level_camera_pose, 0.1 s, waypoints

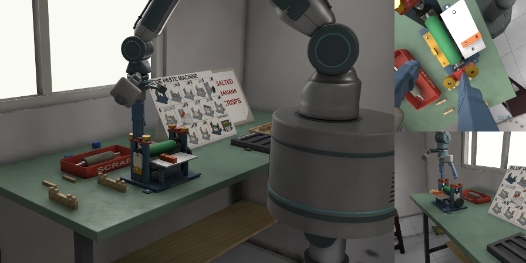R -166 368 1429, 0 100 0, 5 0 -100, 78. Camera 533, 1 24 97, 100 -2 0
R458592607500600500505500400078

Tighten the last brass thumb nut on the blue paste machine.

R460592608500600500515500401078
